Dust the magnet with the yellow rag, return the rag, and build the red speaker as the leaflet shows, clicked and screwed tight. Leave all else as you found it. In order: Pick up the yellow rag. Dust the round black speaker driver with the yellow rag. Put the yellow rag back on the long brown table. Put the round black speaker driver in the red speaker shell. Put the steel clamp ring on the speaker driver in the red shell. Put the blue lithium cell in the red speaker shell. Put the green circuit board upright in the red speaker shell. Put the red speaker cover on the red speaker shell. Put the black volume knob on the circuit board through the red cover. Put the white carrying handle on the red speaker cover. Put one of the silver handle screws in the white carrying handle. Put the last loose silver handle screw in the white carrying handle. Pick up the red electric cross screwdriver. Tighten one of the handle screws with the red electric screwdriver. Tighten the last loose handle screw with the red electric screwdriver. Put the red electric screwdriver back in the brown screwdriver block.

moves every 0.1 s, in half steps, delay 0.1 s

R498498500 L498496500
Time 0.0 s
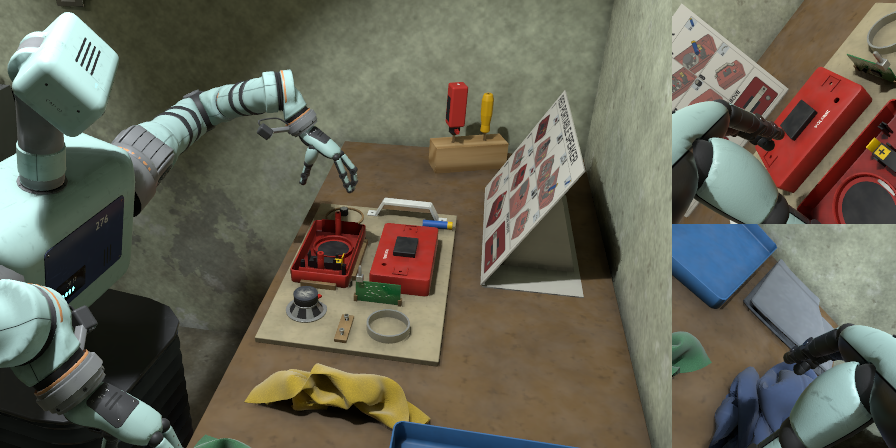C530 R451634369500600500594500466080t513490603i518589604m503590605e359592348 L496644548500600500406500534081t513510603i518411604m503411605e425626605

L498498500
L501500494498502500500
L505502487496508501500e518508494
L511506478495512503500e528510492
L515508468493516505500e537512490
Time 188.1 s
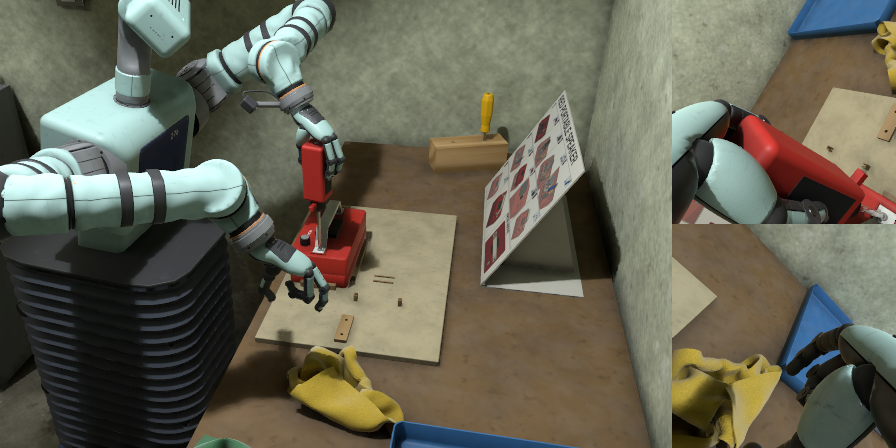C530 R485644451500600500594500467041t513502598i513576599m506536562e393591434 L493624522500600499417501555036t515487604i520438605m505439605e490575610

L499500504500484500500t489472492i499513497
L499500504500486500500
L499500504500486498500
L499500504502484498500
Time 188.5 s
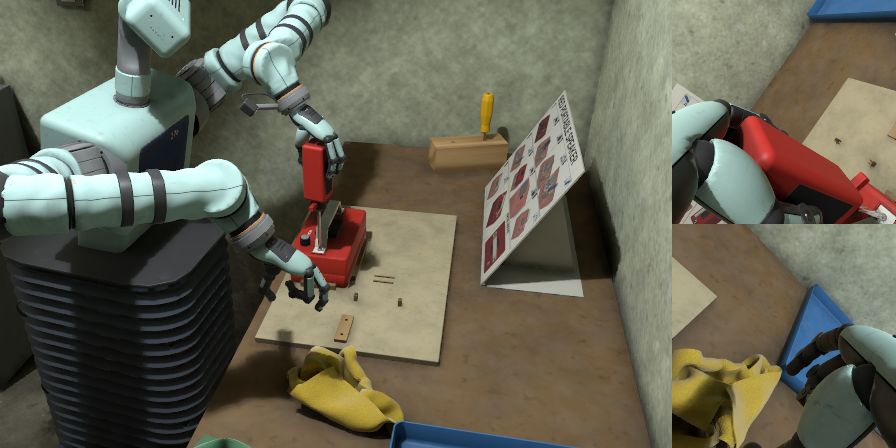C530 R485644451500600500594500467041t513502598i513576599m506536562e393591434 L493624522500600498410501543036t510487604i521438605m506438605e487572607

L499500504502484500500t496474492m499513496
L499500504500484500500
L499500506500484500500t499475493
L499500506502484500500t501475494m499515496
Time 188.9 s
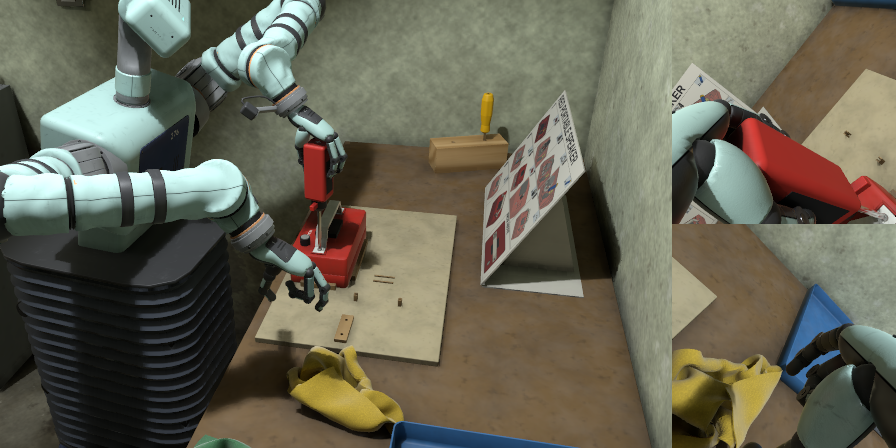C530 R485644451500600500594500467041t513502598i513576599m506536562e393591434 L493624522501600499405501531036t506486604i521438605m506437605e484569604

L499500504502488500500t503475494
hold
L497500503t505475494m498516495
hold
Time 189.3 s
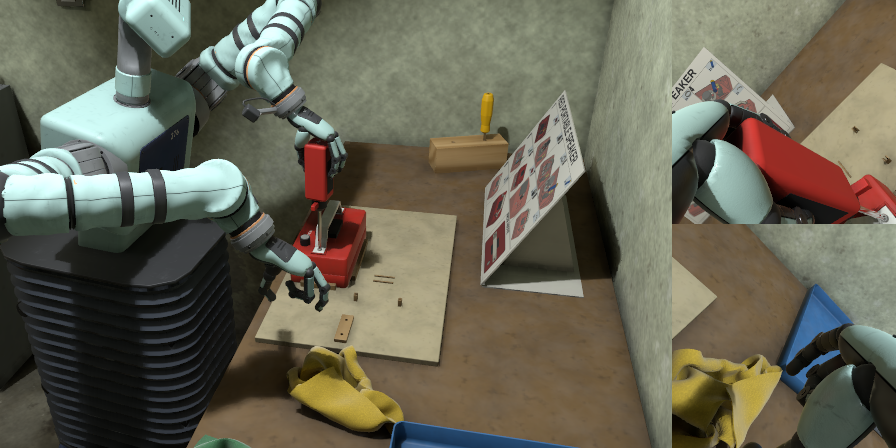C530 R485644451500600500594500467041t513502598i513576599m506536562e393591434 L493624523501600499403501522036t506486603i521438605m507436606e483567602

Lt506475494i498513497
L499498504t506477495i498512498m499515496
L497494503t505478496i498511498m499514496
L497490503t505479496m499513496
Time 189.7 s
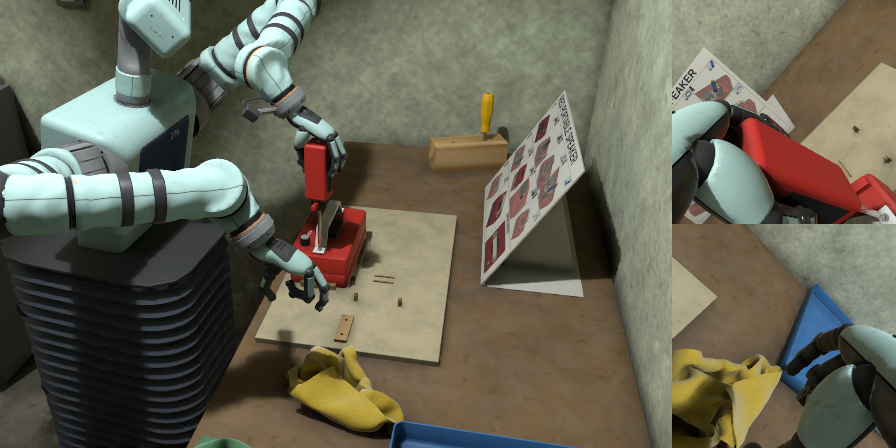C530 R485644451500600500594500467041t513502598i513576599m506536562e393591434 L493624523501600499403501523036t508486604i521438605m506437605e482567602

L498486502t505479496
L497484503t504480496i499510498m499512497
L497484503t504480496
Lm499511497
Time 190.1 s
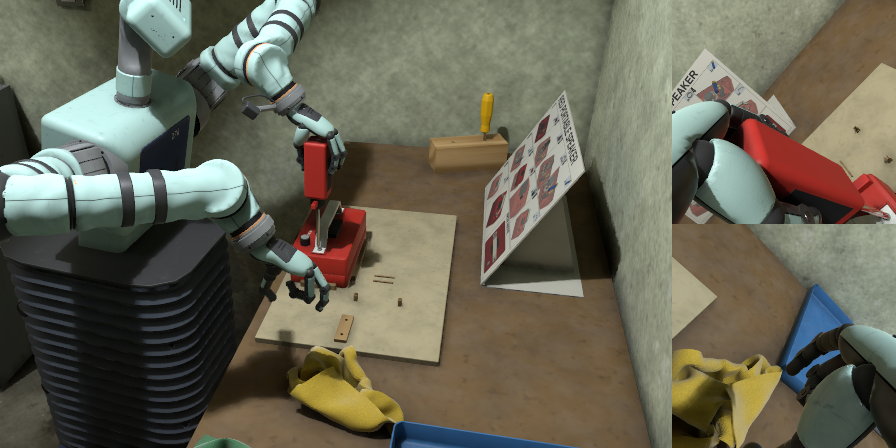C530 R485644451500600500594500467041t513502598i513576599m506536562e393591434 L493622523501600499403501523037t510487604i520438605m506438606e482566602

L500492502
Lt503480496
hold
hold
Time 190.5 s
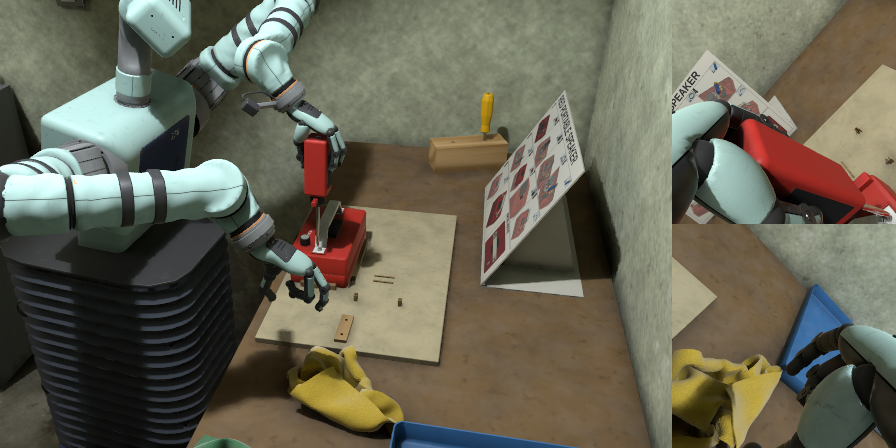C530 R485644451500600500594500467041t513502598i513576599m506536562e393591434 L493621523501600499403501523037t511487604i521438605m505438606e482566602

hold
L497484503500508500500
L497468503500518500500
L497454503502526498500
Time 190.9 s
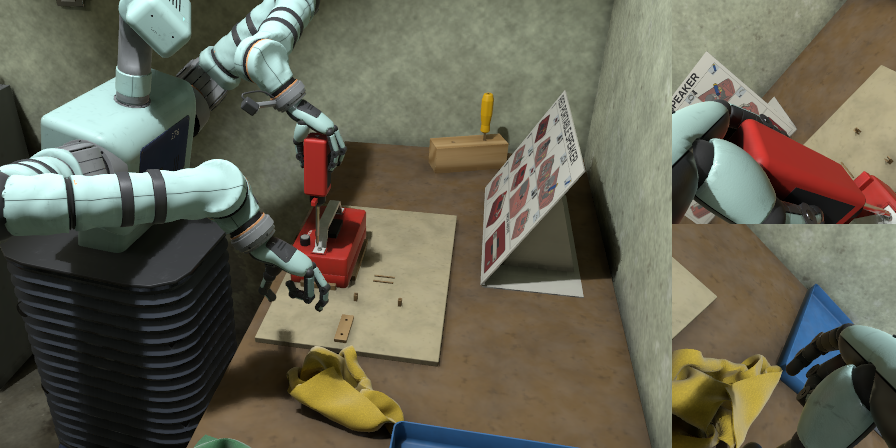C530 R485644451500600500594500467041t513502598i513576599m506536562e393591434 L493620523501600500403501525037t512487604i521438605m505438606e482566603

L498444508505530495500t504480497i498510498
L503450533505530495500
L511464562503528495500
L518480586500526498500
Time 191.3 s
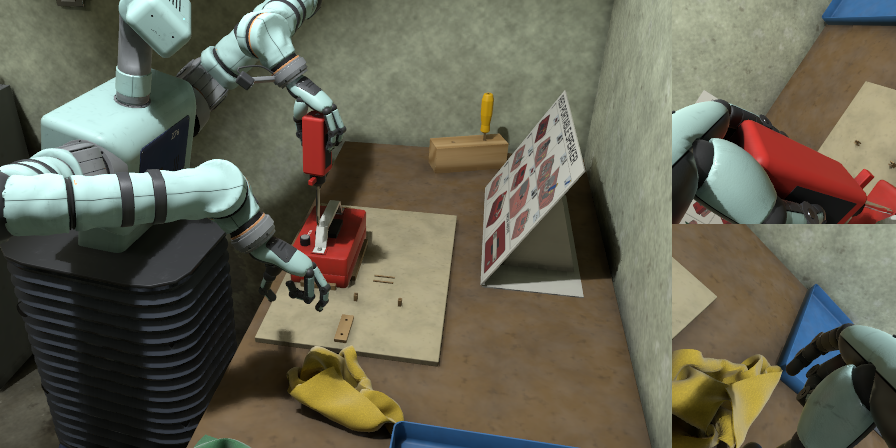C530 R485644451500600500594500467041t513502598i513576599m506536562e393591434 L493610525504600502411502545037t514487605i520438605m505438606e483566610

L522492599500524500500
L521498603502522500500t500480496m500509497
L517498600502520500500
L516500587502518500500
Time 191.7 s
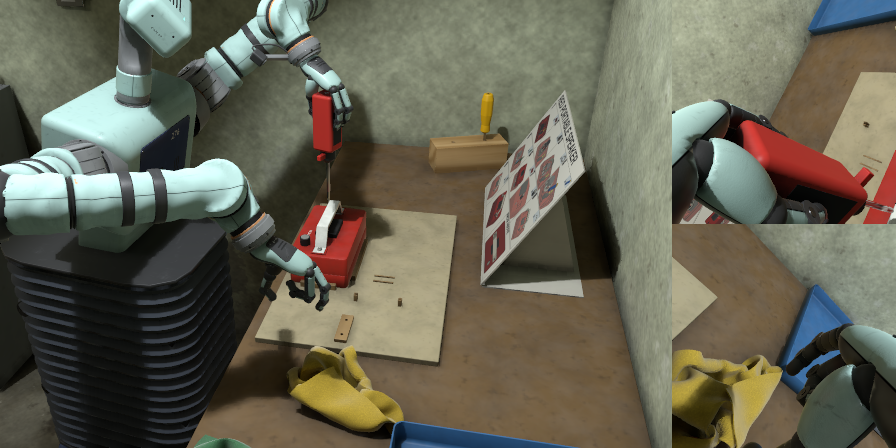C530 R485644451500600500594500467041t513502598i513576599m506536562e393591434 L498609546506600501421504561037t514487605i519438605m505438606e485573634

L513506570502514500500
L507522542502508502500
L502538517500504502500
L499538504
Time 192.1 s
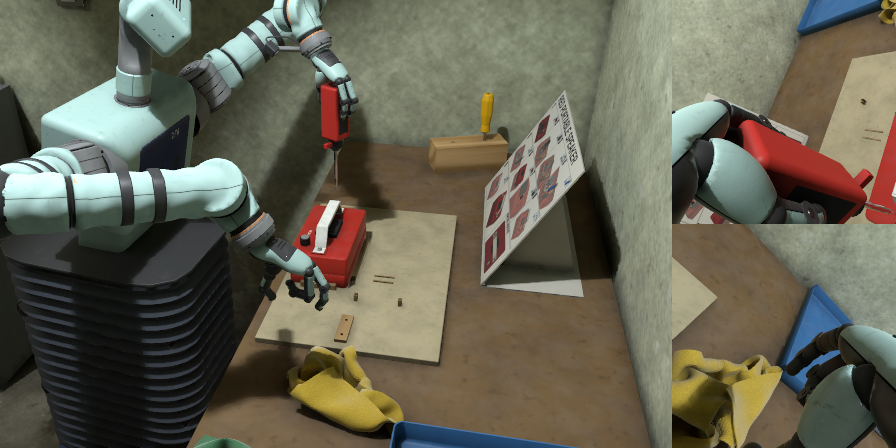C530 R485643451500600500594500467041t513502598i513576599m506536562e393591434 L501612561506600501428503570037t513487605i519438605m505438606e483581650

L498530502
L498516502
hold
hold
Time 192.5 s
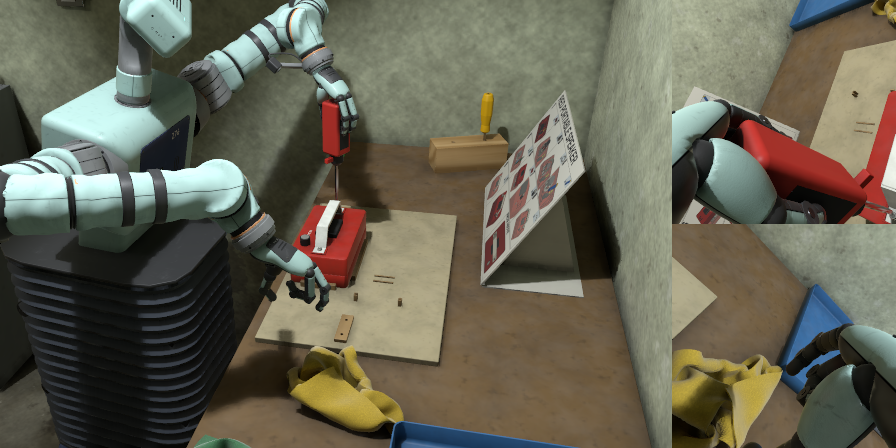C530 R485644451500600500594500467041t513502598i513576599m506536562e393591434 L502619561506600501429503570037t513487605i519438605m505438606e484584652

hold
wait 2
L496496499
hold
hold
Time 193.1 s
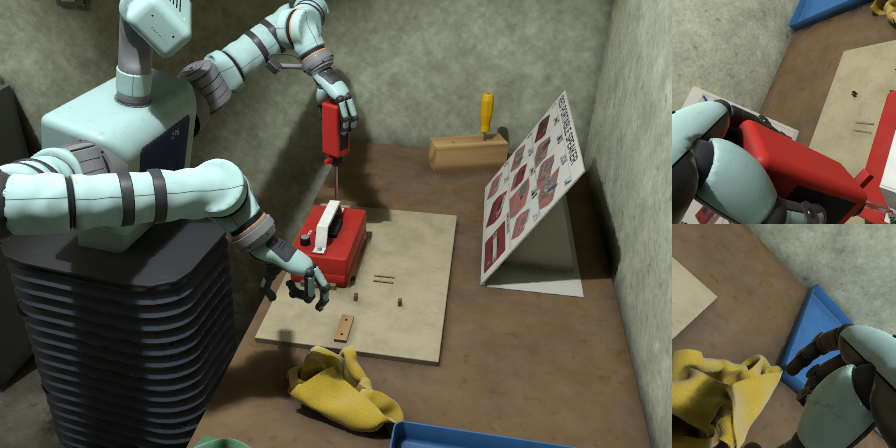C530 R485644451500600500594500467041t513502598i513576599m506536562e393591434 L501619561505600501429503570037t513487605i519438605m505438606e484584652

hold
L502502502502500498500
L503508503504500499500
L502504502502500498500
hold
